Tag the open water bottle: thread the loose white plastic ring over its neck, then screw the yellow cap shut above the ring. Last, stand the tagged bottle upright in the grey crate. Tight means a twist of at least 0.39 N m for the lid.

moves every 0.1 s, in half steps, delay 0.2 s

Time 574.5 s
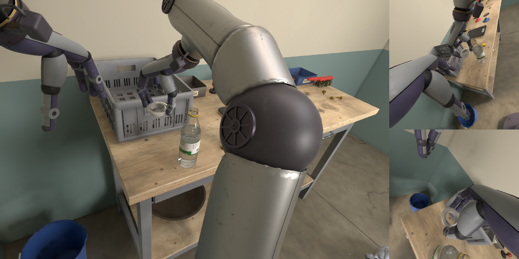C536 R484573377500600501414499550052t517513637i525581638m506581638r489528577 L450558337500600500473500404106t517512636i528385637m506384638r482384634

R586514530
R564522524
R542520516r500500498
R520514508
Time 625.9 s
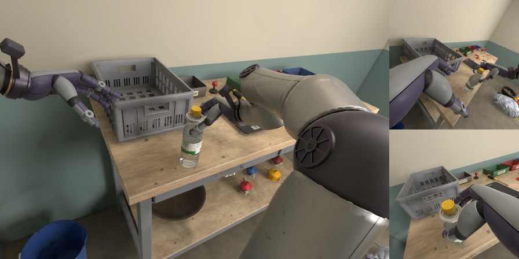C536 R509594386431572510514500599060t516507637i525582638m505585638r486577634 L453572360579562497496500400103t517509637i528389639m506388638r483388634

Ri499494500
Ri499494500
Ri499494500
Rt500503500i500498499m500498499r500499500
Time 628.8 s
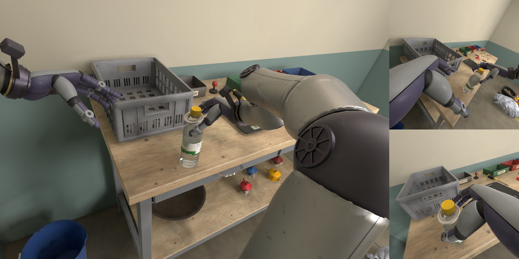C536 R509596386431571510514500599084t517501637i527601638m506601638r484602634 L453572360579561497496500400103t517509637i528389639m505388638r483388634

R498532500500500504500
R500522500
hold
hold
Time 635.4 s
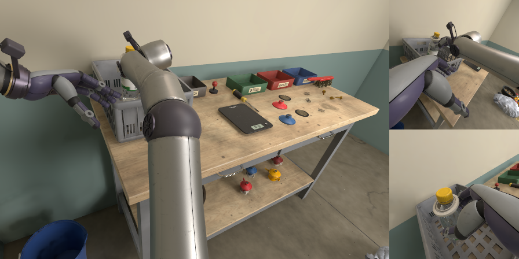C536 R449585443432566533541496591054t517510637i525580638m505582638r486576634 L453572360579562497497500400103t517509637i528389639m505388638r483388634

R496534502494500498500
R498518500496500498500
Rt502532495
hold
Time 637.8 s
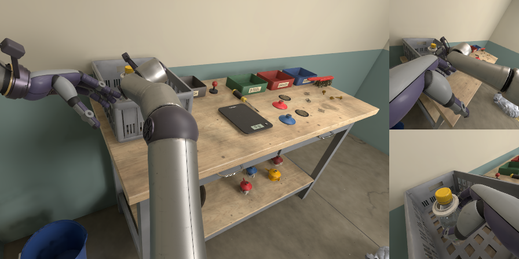C536 R448600444434570530541500591059t518508637i525582638m506584638r486577634 L453572360579562497496500400103t517509637i528389639m506388638r483388634

Rt499495500i501512500m500512500r499512500
Rt499491499i502519499m500516499r498519500
Rt499488500i502519500m500518500r498518501
Rt499488499i501513500m500517499r498518500
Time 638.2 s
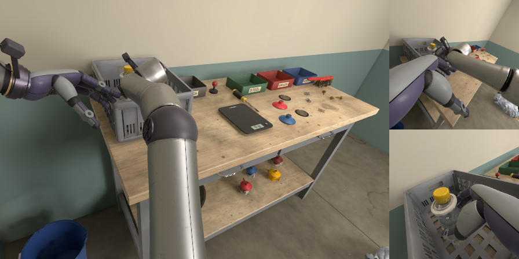C536 R448601444434570529541500591070t518504637i526590638m505591638r485585634 L453572360579562497496500400103t517509637i528389639m505388638r483388634

Ri501507500m500511500r499514499
R502498498t500498500i501505500r499511499
R510486496
R520472492t500501501
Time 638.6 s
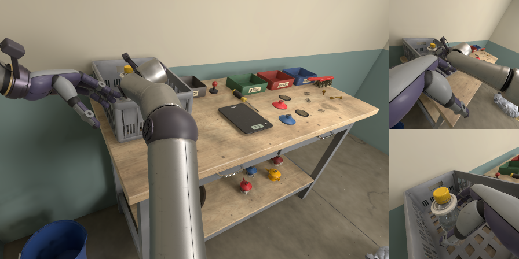C536 R448600444434570529541500591102t517491636i528608638m505610638r483609634 L453572360579561497496500400103t517509637i528389639m506388638r483388634

R528462488
R534454484
R538448480t500501500
R542444474
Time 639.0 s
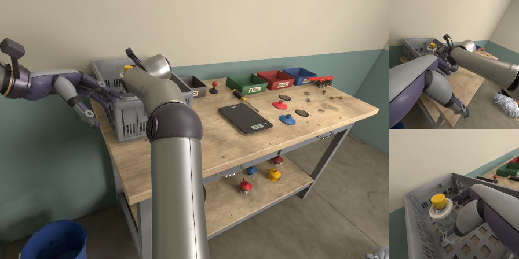C536 R453594442434569530541500591102t517492637i528610638m505611638r483611634 L453572360579561497496500400103t517509637i528389639m506388638r483388634

R544440466
R546438460
R546436456
R546438456
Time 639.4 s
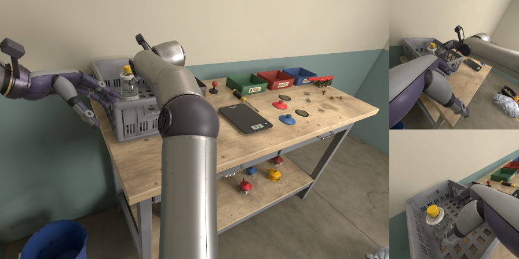C536 R463581435434569530541500591101t517492637i528610638m505611638r483611634 L453572360579561497496500400103t517509637i528389639m506388638r483388634

R536450464
R524468476
R510484488
hold
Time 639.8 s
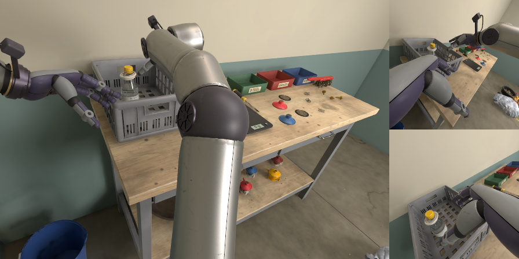C536 R471569427434569530541500591101t517492637i528610638m506611638r483611634 L453572360579561497496500400103t517509637i528389639m506388638r483388634

hold
hold
hold
hold
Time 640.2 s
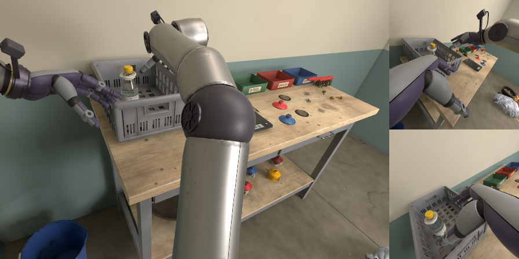C536 R472568426434570529541500591101t517492637i528610638m505611638r483611634 L453572360579561497496500400103t517509637i528389639m506388638r483388634

hold
hold
hold
hold
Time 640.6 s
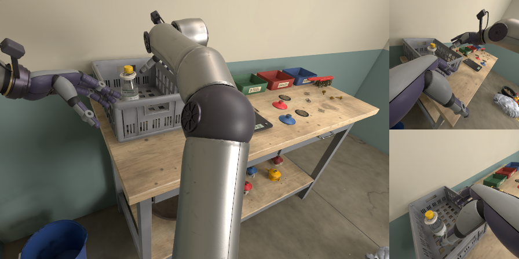C536 R472568426434570529541500591101t517492637i528610638m506611638r483611634 L453572360579562497496500400103t517509637i528389639m505388638r483388634

hold
hold
hold
hold
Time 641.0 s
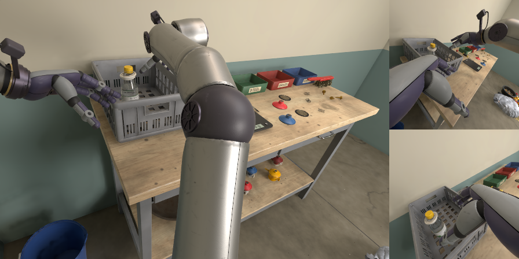C536 R472568426434570529541500591101t517492637i528610638m506611638r483611634 L453572360579562497497500400103t517509637i528389639m505388638r483388634

done
